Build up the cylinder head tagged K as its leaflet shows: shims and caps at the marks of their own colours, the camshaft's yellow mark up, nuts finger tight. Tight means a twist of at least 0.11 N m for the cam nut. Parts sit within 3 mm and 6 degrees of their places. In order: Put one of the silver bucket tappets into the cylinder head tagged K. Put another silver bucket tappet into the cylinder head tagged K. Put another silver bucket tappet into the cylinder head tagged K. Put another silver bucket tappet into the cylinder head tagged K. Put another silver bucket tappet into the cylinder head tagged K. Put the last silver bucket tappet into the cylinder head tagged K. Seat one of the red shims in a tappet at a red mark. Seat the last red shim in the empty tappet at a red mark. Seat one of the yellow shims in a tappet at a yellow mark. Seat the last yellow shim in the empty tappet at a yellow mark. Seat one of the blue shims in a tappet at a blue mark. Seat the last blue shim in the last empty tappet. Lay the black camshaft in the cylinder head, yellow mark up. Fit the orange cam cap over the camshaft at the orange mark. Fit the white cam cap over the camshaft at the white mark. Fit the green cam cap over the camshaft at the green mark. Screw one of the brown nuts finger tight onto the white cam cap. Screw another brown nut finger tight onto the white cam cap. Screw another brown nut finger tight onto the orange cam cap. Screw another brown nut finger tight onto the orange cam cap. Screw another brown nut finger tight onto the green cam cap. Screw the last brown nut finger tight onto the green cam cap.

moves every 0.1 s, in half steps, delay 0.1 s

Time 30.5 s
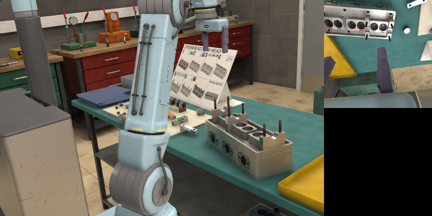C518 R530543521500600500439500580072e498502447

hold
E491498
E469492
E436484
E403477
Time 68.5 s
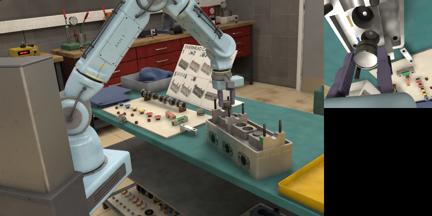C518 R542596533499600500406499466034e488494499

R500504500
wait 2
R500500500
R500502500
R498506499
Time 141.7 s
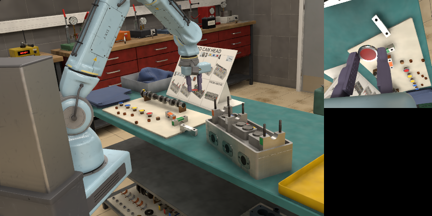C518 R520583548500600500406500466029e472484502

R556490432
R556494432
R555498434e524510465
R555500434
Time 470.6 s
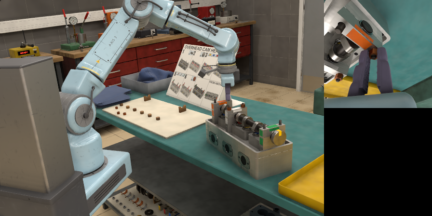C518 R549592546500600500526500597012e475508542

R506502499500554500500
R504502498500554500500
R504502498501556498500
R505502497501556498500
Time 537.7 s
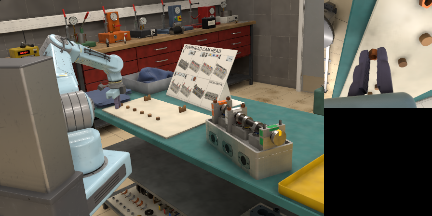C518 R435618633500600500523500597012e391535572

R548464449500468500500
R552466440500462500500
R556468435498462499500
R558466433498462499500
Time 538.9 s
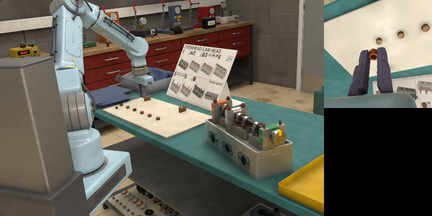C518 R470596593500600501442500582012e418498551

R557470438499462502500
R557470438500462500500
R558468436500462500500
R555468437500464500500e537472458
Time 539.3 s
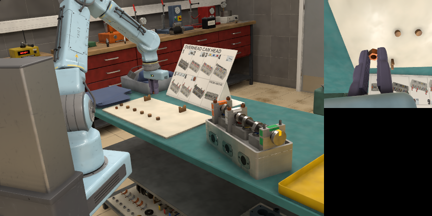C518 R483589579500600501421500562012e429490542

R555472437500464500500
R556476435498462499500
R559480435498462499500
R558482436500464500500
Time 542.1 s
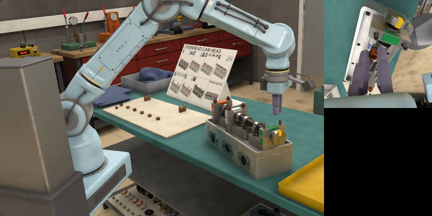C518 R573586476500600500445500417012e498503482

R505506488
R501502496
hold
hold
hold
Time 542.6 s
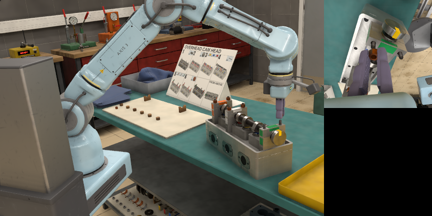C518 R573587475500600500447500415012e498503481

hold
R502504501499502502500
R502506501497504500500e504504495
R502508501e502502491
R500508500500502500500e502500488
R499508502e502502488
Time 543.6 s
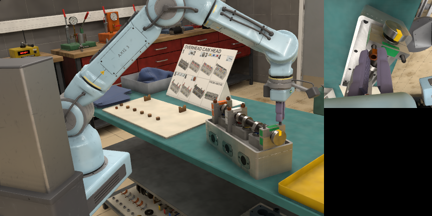C518 R573590475500600499445499416012e499504477

R500504500e502502488
R500506500e502502488
R500506500e500502490
R500504500
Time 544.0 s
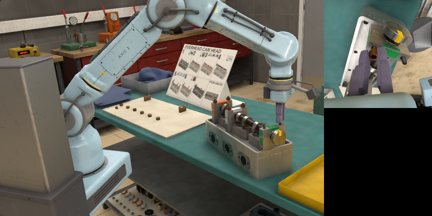C518 R573591475500600499445499417012e500505475

R500504500
R500504500
hold
R500502500
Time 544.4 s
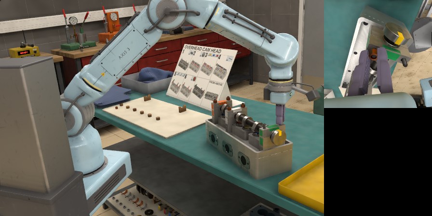C518 R573591475500600499445499417012e500505474

R500500500
hold
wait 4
R500500500500508500500
R499500502500516500500
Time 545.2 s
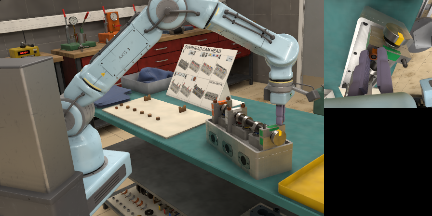C518 R573592475500600499443499418012e500505475

R499500502500526500500
R499500502500534500500
R499500502500544500500
R497500503500552500500
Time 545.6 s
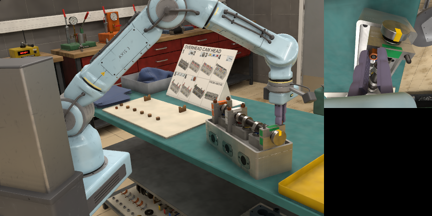C518 R573592476500600500424499434012e500505477

R499500504500556500500
R499500504500554500500
R499500504498554499500
R499500504498554499500
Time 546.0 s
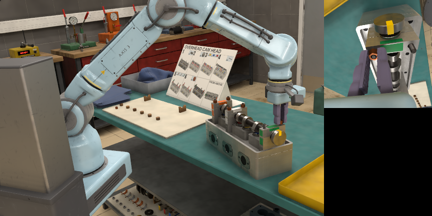C518 R573592476500600500404499471012e500505481

R500500503500554500500
R500500503500554500500
R502500504500556500500
R502500504500556500500
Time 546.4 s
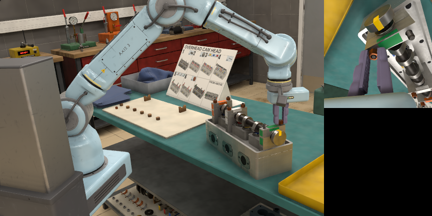C518 R573592477500600499400500507012e500505484

R502500504498556499500
R502500504498554499500
R502500504500554500500
R503500503501554498500
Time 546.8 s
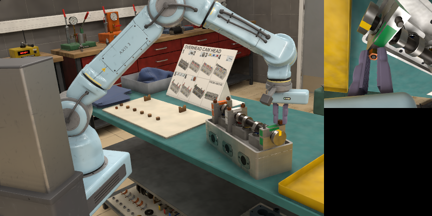C518 R573592477499600500414500552012e500506489

R503500503501556498500
R503500503500556500500
R503500503500556500500
R503500503500554500500
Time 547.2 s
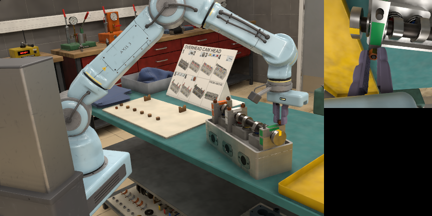C518 R573592478500600500443500582012e501507492

R503500503498554499500
R504500501498556499500
R504500501500554500500
R504500501500554500500
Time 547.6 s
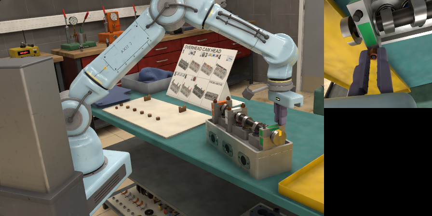C518 R574592478500600500481500598012e501508496

R504500501500554500500e505512525
R504500501500554500500
R504500501500556500500
R504500498500556500500
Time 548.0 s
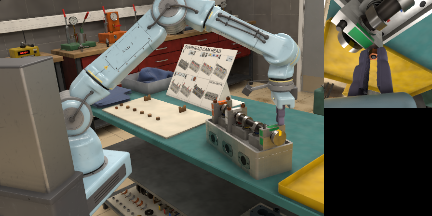C518 R575592478500600500523500597012e502511501

R504500498500554500500
R504500498500554500500
R504498498498554499500
R504498498498554499500
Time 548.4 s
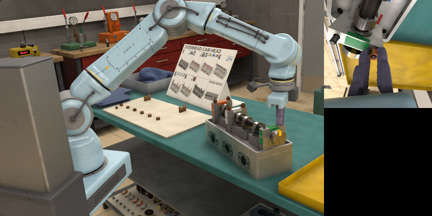C518 R575592478500600500560500580012e503513505

R503498497500556500500
R503498497500556500500
R503498497500554500500
R503498497500554500500
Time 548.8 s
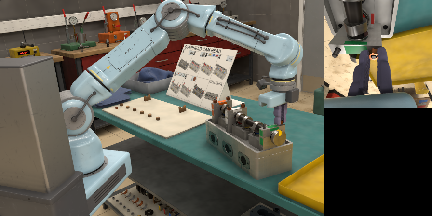C518 R576592477500600500587501549012e504516508

R503498497498556499500
R503498497498556499500
R501498496501556498500e505520519
R500498497501554498500e505520519
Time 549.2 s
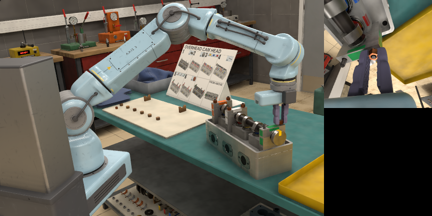C518 R576592477500600499599500513012e505518511

R500498497498554499500
R500498497500554500500
R500498497500556500500
R500498497500554500500
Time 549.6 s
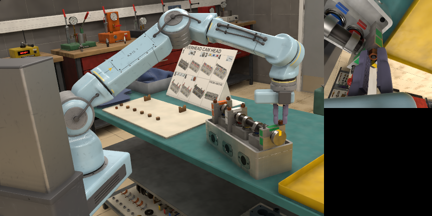C518 R576592476500600500594500467012e506523516

R498498499500554500500
R498498499498556499500
R498498499500554500500
R498498499500554500500
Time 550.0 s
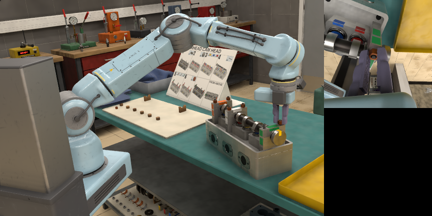C518 R575592476500600499573500432012e507527518

R498498499500556500500
R498498499500556500500
R497498500498556499500
R497498500498556499500
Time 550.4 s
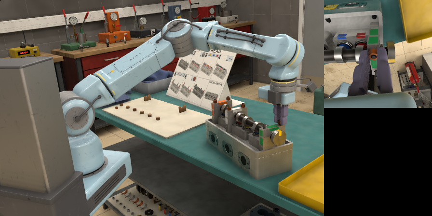C518 R575592475500600499539499408012e508531521

R497498500501554498500e506526515
R497498500501556498500
R497498500500556500500
R497498500500554500500
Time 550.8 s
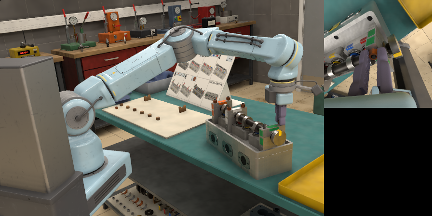C518 R574592475500600500497500400012e509537524

R497498500498554499500
R497498500498554499500
R499498502500548500500
R499498502500538500500
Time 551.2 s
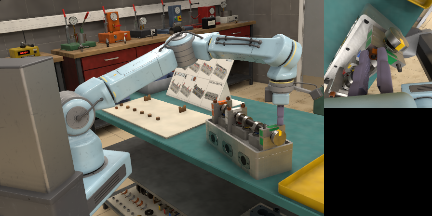C518 R574592475499600500459499409012e510542526

R499498502500528500500
R499498502500520500500
hold
R500498500500502500500
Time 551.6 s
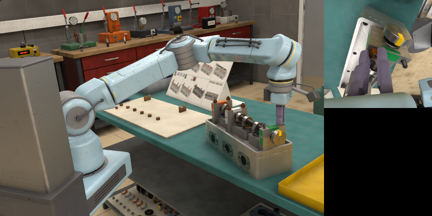C518 R574592475499600499445499416012e510543527

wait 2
R500498500500500500514
R502498501500500500511
hold
R500500503
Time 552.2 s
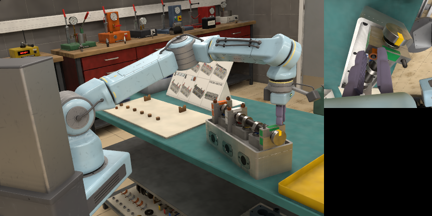C518 R574592475499600499445499416023e510543527

R500500500
R497498497501500498500
R497498495501492498500
R498498493500474500500
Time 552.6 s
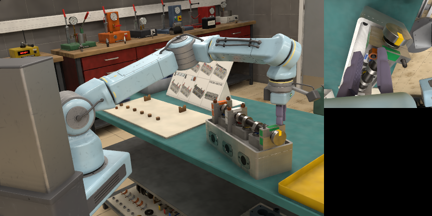C518 R573591475500600500446500416023e510542527

R502500494500452500500
R505500497500434500500
R508500496500416500500e496470483
R511498499500398500500e497466479
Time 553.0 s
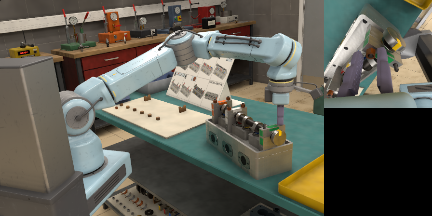C518 R574591474500600500484500401023e509537524

R512498502500390500500
R510500503500388500500
R509500505500388500500
R508498509500388500500
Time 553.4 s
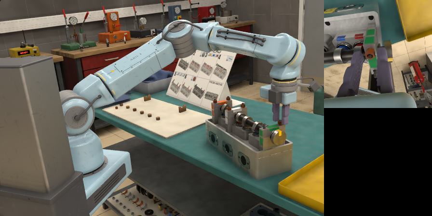C518 R576591474500600500561500421023e508528518

R505498509498388499500
R502500510497390500500
R501500511499390502500e492472475
R501500511500390500500e492474475
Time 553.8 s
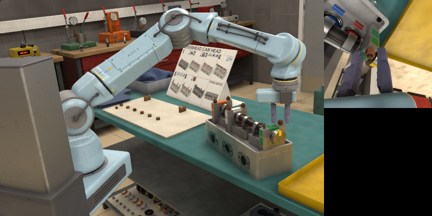C518 R577591476501600499600499494023e506520512

R497500510500388500500
R494498511499386502500
R492500509499388502500
R491500505500390500500
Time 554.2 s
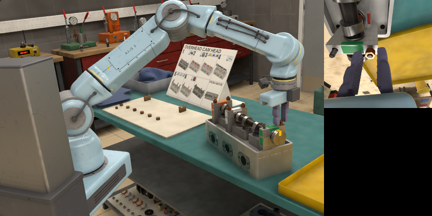C518 R576591479500600500570500571023e504514505

R489500504500390500500
R490498502500388500500
R489500501500388500500
R487500497500386500500
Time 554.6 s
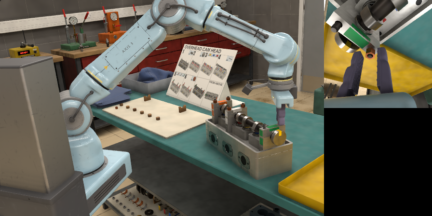C518 R574591479500600500495500600023e501508497

R490500497498386499500
R492500494498390499500e491486470
R494498492500388500500
R495500491499386502500
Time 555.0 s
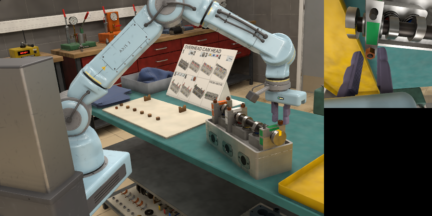C518 R572591478501600500421501562023e499504489

R496500489500388500500
R498500490500390500500
R500500490500394500500
R502500491500404500500
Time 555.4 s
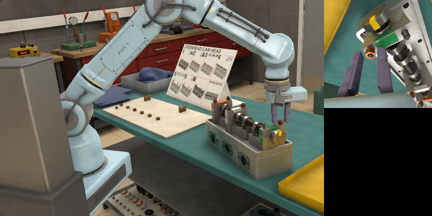C518 R572591476500600500402500482023e499503480

R504500493500416500500
R504500493500430500500
R505502497500446500500
R504502498500458500500
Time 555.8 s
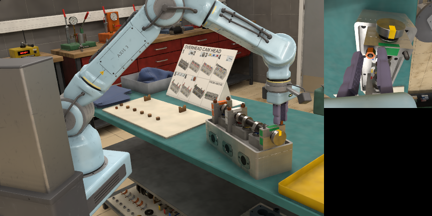C518 R572591475501600500429500430023e499504475

R503502500500472500500
R503500503500482500500
R503500503500490500500
R503502503
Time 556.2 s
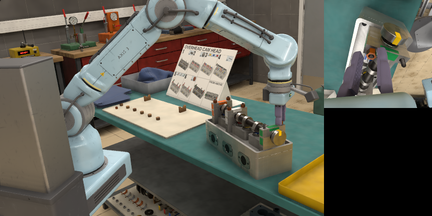C518 R573592475501600500444500417023e499505474

R503502503
hold
hold
R499500502500500500492
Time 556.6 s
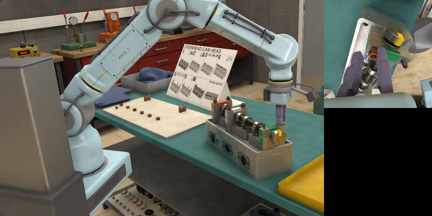C518 R574592475501600500445500417023e500505474

hold
hold
hold
R502500501500500500485
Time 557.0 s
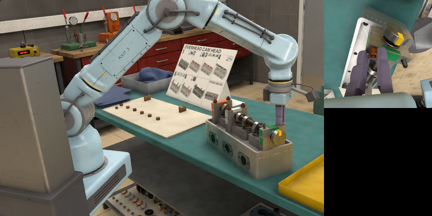C518 R573592475501600500445500417015e500505474

hold
hold
hold
hold
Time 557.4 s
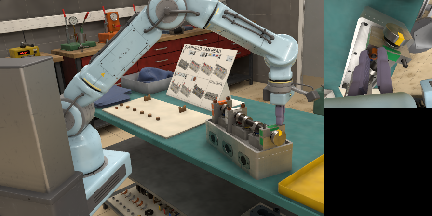C518 R573592475500600500445500417012e500505474

hold
R500502500500508500500
R499500502500516500500
R499500502500526500500
R499500502500534500500
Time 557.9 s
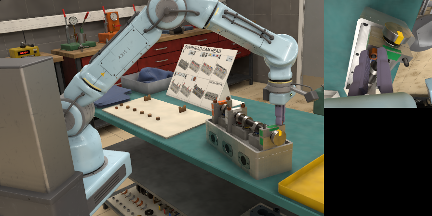C518 R573592476501600500436500424012e500505475

R499502502500544500500
R499502502500552500500
R499500502500556500500
R500500503500556500500
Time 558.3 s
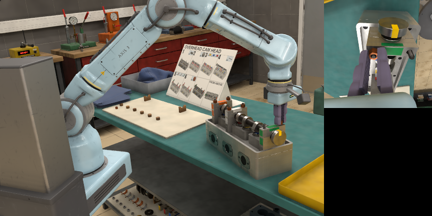C518 R573592476500600499412500452012e500505478

R500500503500554500500
R500500503501554498500
R500500503501556498500
R500500503500556500500
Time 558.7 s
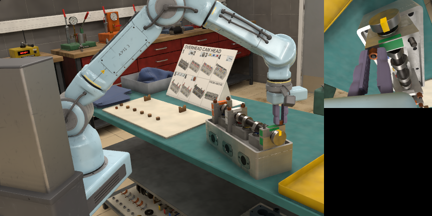C518 R573592477500600500400500492012e500504482

R500500503500554500500
R500500503500554500500
R500500503500554500500
R500500503500556500500
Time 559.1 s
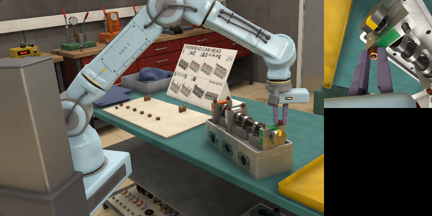C518 R573592477500600500406500533012e500505486

R500500503500554500500
R502500504500556500500e504506527
R503500503500556500500e504506527
R503500503500554500500e502506523
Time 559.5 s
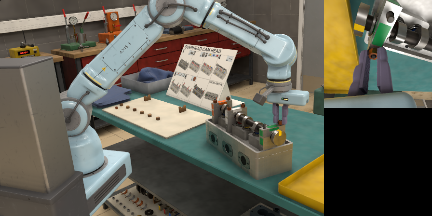C518 R573592478500600500428500569012e500506491

R503500503500554500500
R503500503500556500500
R503500503500554500500
R503500503500554500500
